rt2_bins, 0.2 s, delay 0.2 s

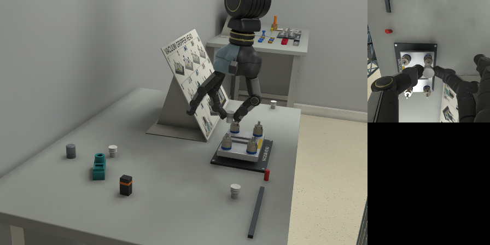R 342 167 140, 6 1 -100, 99 12 6, 14, tips 0 -21 175, 30 95 176, 0 17 177, -30 102 173. Base. Camera 50 1141 488, 37 -86 -35, -91 -41 5

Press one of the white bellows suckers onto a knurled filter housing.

0 128 128 124 128 127 128 255 128 128 128 128 128 128 128 128 128 128 128 128 128 128 128
